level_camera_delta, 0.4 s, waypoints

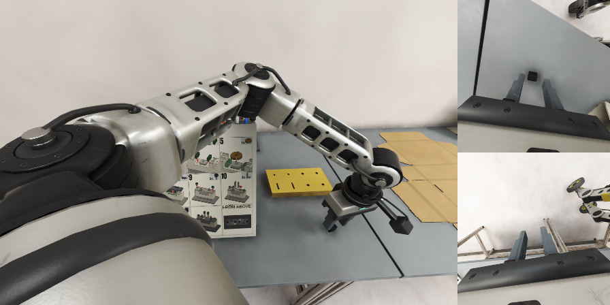R 590 267 -159, 0 100 0, -99 0 -16, 28. L 283 458 239, 0 100 0, -97 0 -25, 38. Base. Head 52 41. Camera 499, 0 66 75, 100 0 0

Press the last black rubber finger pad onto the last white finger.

R500500500 L501525502500499500500 B500500500 E499500
